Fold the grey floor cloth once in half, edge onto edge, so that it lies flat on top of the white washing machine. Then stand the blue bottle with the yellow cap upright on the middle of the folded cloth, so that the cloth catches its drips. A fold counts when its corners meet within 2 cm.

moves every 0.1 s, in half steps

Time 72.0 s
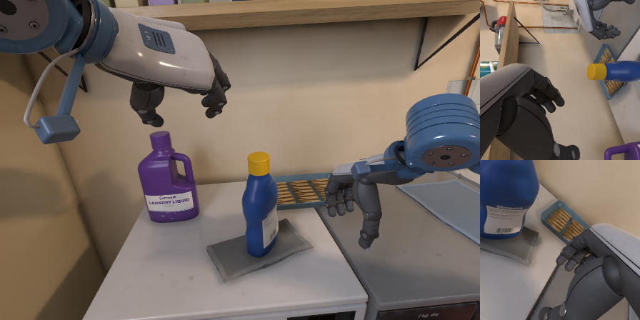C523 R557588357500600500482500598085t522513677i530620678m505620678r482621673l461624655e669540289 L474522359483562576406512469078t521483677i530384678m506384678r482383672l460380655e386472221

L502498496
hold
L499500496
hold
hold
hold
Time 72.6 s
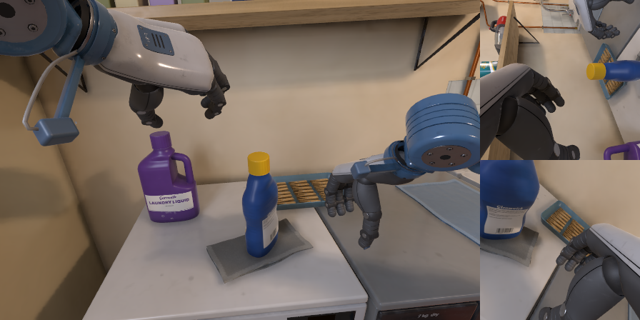C523 R557588357500600500482500598085t522513677i530620678m505620678r482621673l461624655e669540289 L473522359483562576406512469078t521483677i530384678m506384678r482383672l460380655e386471221

hold
hold
hold
hold
hold
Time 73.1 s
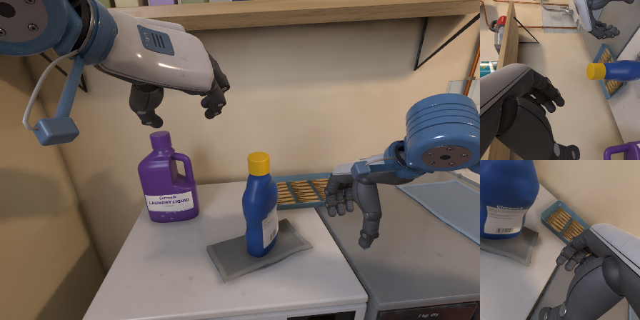C523 R557588357500600500482500598085t522513677i530620678m505620678r482621673l461624655e669540289 L473522359483562576406512469078t521483677i530384678m506384678r482383672l460380655e386471221

done
